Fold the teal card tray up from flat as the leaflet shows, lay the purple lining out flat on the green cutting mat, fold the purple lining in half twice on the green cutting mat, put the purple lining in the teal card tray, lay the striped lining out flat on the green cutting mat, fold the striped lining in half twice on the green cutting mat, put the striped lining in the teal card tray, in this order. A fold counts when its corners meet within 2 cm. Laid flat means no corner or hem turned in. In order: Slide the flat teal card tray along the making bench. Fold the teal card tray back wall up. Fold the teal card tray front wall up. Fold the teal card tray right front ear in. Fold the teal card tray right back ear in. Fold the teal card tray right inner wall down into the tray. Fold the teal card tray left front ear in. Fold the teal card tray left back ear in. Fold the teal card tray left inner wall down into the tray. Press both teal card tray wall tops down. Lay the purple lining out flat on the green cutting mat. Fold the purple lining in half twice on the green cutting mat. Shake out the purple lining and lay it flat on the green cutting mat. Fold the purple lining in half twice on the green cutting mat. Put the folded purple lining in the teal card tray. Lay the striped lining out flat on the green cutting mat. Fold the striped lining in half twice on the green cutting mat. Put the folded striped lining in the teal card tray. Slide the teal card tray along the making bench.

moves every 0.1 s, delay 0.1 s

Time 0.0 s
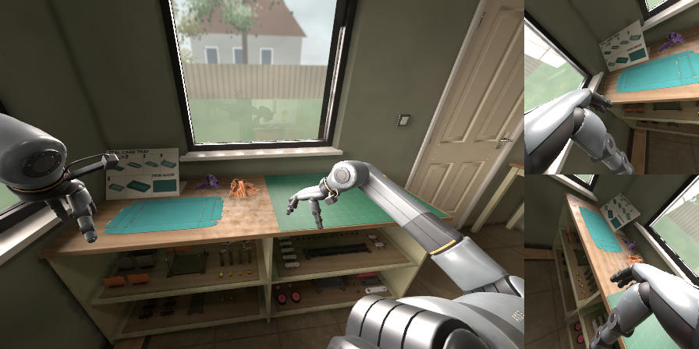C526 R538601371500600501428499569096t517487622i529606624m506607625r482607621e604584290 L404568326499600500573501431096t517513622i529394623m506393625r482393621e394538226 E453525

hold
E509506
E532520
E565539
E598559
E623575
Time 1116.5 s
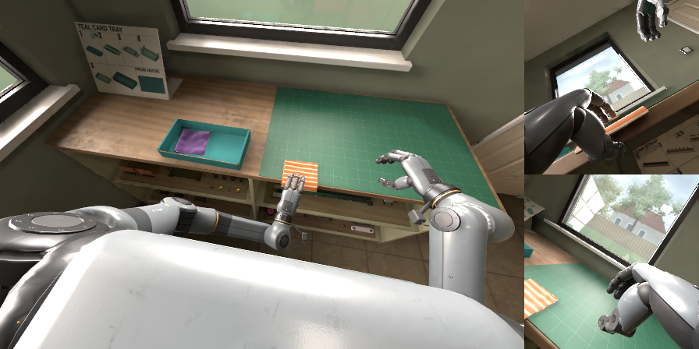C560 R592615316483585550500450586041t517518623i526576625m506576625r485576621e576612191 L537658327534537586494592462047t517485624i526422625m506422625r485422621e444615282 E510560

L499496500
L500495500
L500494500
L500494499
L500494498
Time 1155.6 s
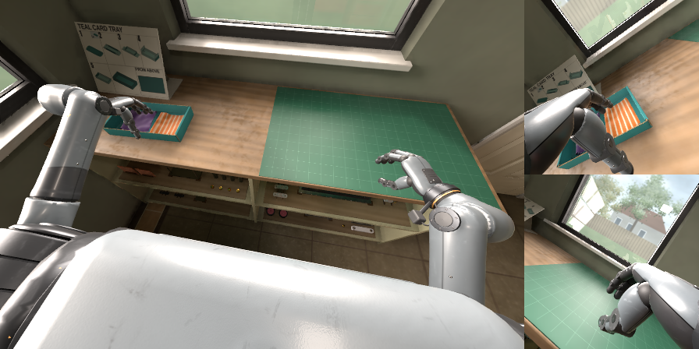C560 R592615316483585550500450586041t517518623i526576625m506576625r485576621e576612192 L391617369506599510498510400096t517511622i529394624m506393625r482397621e391596257 E510560

L510487474502493499500
L510488473501493499500t500501500
L510489473502492498500
L510490473502492498500
L510491473502492499500
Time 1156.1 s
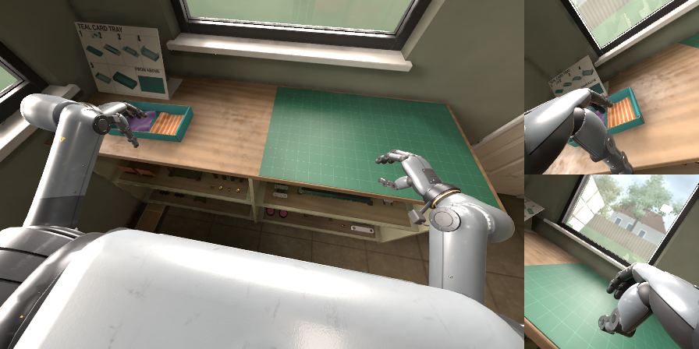C560 R592615316483585550500450586041t517518623i526576625m506576625r485576621e576612192 L396610354507599515513514402096t517513622i529394623m506393625r482393621e393600242 E510560

L510493474502491499500
L509495476501491498500
L509496479501492498500
L507498483501494499500
L506499487501496500500
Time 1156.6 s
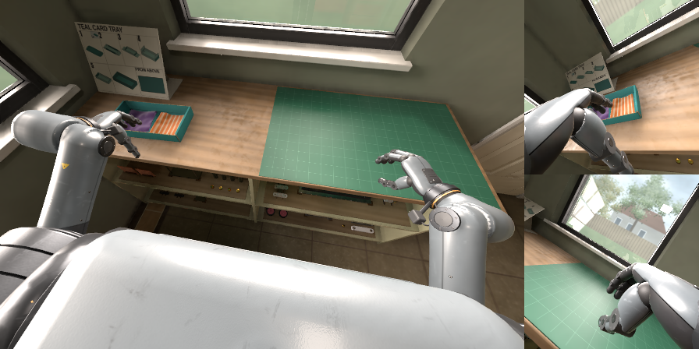C560 R592615316483585550500450586041t517518623i526576625m506576625r485576621e576612192 L401607342506598520529518406096t517513622i529394623m506393625r482393621e399603229 E510560

L503499493
hold
L500500500
hold
hold
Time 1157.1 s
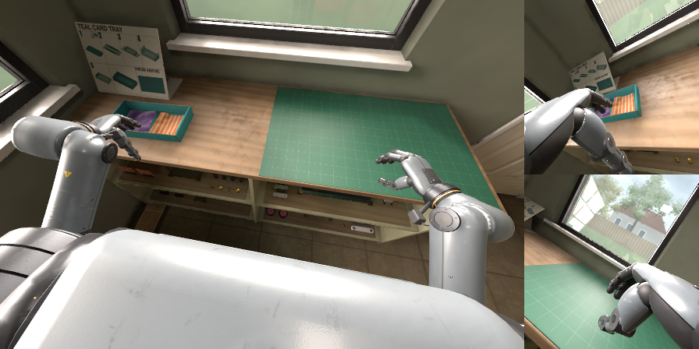C560 R592615316483585550500450586041t517518623i526576625m506576625r485576621e576612191 L402606339506598521531518407096t517513622i529394623m506393625r482393621e401604226 E510560

hold
hold
hold
hold
